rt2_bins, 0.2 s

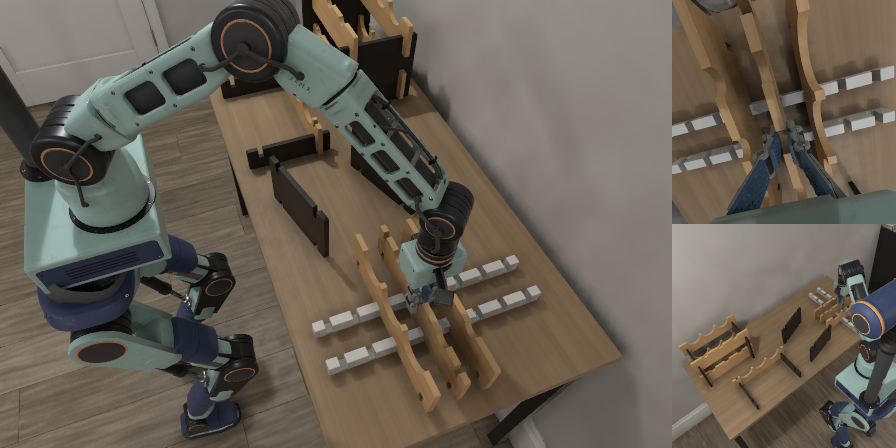R 515 -314 817, 0 1 -100, -100 1 0, 11. Base. Camera 205 -662 1642, 22 56 -80, 93 -36 1

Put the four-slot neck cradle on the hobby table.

0 128 128 147 128 128 128 254 128 128 128
